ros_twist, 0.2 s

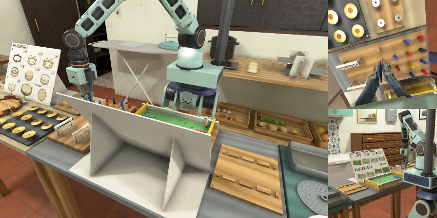R 470 -304 904, 0 0 -100, -100 1 0, 4. Base. Camera 960 274 1296, -79 -36 -50, -42 91 1

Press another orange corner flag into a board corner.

twist: {linear: {x: 0.001, y: 0.035, z: 0.115}, angular: {x: 0.00, y: 0.00, z: 0.00}}
gripper: {position: 0.000}
cmd_vel: {linear: {x: 0.000, y: 0.000}, angular: {z: 0.00}}
